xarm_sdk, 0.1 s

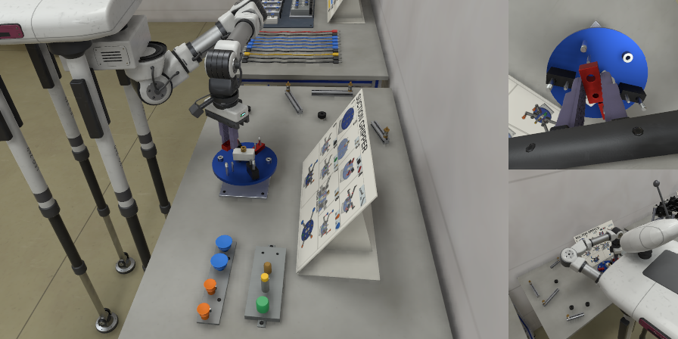R 488 -231 175, 0 1 -100, -78 63 0, 20. Base. Camera 607 -1133 820, -5 77 -63, 100 2 -5
arm.set_servo_cartesian([488.4, -230.7, 175.2, 179.7, 0.3, -129.0])
arm.set_gripper_position(151)
base.move(0.0, 0.0, 0.0)

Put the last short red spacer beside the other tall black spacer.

arm.set_servo_cartesian([482.0, -244.5, 157.2, 179.9, -0.1, -127.0])
arm.set_gripper_position(0)
base.move(-0.1, 0.1, 0.0)
